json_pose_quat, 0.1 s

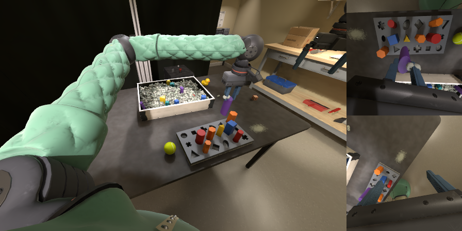R 834 -305 399, 0 0 -100, 0 -100 0, 110. L 681 -22 272, 0 0 -100, -48 88 0, 30. Base. Head 24 42. Camera 141 32 588, 67 31 -68, 41 -91 -1
{"right": {"position": [0.834, -0.305, 0.399], "rotation": [0.000, -1.000, 0.000, 0.001], "gripper": 0.110}, "left": {"position": [0.681, -0.022, 0.272], "rotation": [0.001, -0.250, 0.968, 0.001], "gripper": 0.030}, "base": [0.000, 0.000, 0.000], "head": [0.423, 0.736]}

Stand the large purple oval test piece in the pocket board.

{"left": {"position": [0.637, -0.053, 0.268], "rotation": [0.002, -0.177, 0.984, 0.000], "gripper": 0.019}}
